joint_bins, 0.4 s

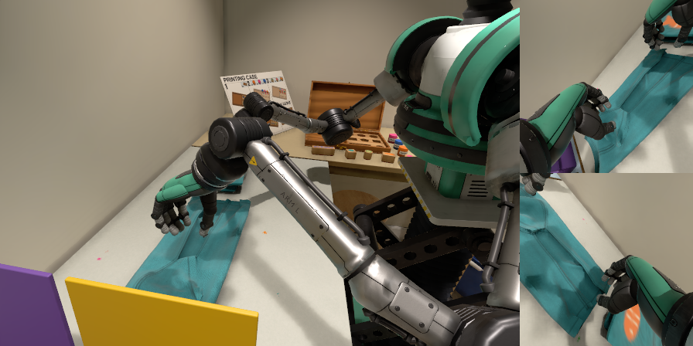R joints 45 15 -48 98 21 -79 29, 534 18 83, 0 0 -100, 92 38 0, 29, tips 15 25 124, 21 69 126, 4 69 125, -13 67 121, -27 69 109. L joints 21 47 -12 121 44 -79 17, 491 243 125, 0 0 -100, -97 26 0, 28, tips 15 -26 125, 21 -68 125, 4 -69 125, -12 -67 121, -28 -71 109. Torso joints 236. Base. Camera 307 592 438, 17 -87 -47, -98 -22 5

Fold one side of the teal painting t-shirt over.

115 138 127 155 123 119 136 96 128 128 128 128 128 128 128 128 128 128 132 129 128 131 128 165 105 99 101 128 126 108 94 128 128 128 128 128 128 128 128 128 128 128 128 129 128 128 128 128 128 128
